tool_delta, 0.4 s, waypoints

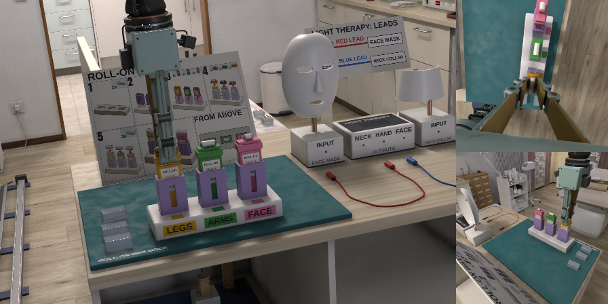R -160 421 1244, 1 100 0, 26 0 -97, 26. Camera 609, -3 33 94, 100 8 0

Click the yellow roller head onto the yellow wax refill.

R499499511500500500490
